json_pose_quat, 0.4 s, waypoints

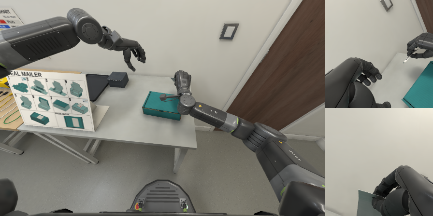R 640 -74 1030, 86 11 -50, 51 -11 85, 0, tips 15 40 123, 20 51 125, 4 52 124, -12 50 121, -27 51 109. L 576 119 1143, 17 -17 -97, -78 57 -24, 50, tips 15 -16 124, 21 -80 126, 4 -82 125, -13 -81 122, -27 -83 110. Base. Camera 93 2 1383, 67 1 -75, 1 -100 0
{"right": {"position": [0.640, -0.074, 1.030], "rotation": [0.295, 0.628, 0.597, 0.403], "gripper": 0.000, "thumb": [0.015, 0.040, 0.123], "index": [0.020, 0.051, 0.125], "middle": [0.004, 0.052, 0.124], "ring": [-0.012, 0.050, 0.121], "little": [-0.027, 0.051, 0.109]}, "left": {"position": [0.576, 0.119, 1.143], "rotation": [0.038, -0.447, 0.886, -0.117], "gripper": 0.050, "thumb": [0.015, -0.016, 0.124], "index": [0.021, -0.080, 0.126], "middle": [0.004, -0.082, 0.125], "ring": [-0.013, -0.081, 0.122], "little": [-0.027, -0.083, 0.110]}, "base": [0.000, 0.000, 0.000]}

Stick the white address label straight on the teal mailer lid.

{"right": {"position": [0.586, -0.048, 1.023], "rotation": [0.279, 0.608, 0.588, 0.454], "thumb": [0.017, 0.046, 0.121], "index": [0.020, 0.045, 0.123], "middle": [0.004, 0.049, 0.122]}, "left": {"position": [0.590, 0.088, 1.074], "rotation": [0.014, -0.342, 0.939, -0.033], "gripper": 0.047, "thumb": [0.014, -0.016, 0.124], "index": [0.021, -0.078, 0.126], "middle": [0.004, -0.079, 0.125], "ring": [-0.013, -0.078, 0.122], "little": [-0.027, -0.080, 0.110]}}
